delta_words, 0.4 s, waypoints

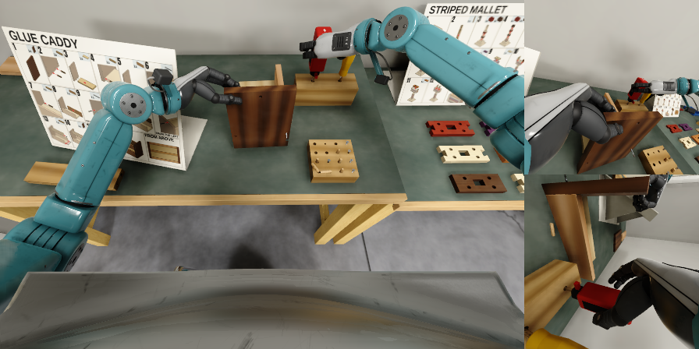R 160 387 578, -1 64 77, -100 -1 -1, 63, tips 15 8 125, 22 86 126, 4 86 125. L -57 372 402, 90 44 -2, 0 -4 -100, 11, tips 15 -33 124, 20 -59 125, 4 -60 125. Base. Head 0 62. Camera 1365, 0 88 47, 100 0 0

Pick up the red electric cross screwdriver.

R down 10 away 12 tipaway 0 close 1t500500500i499499500m500499500 L down 2 away 1 tipaway 0 close 11t505456473i499528486m501515493 B500500500
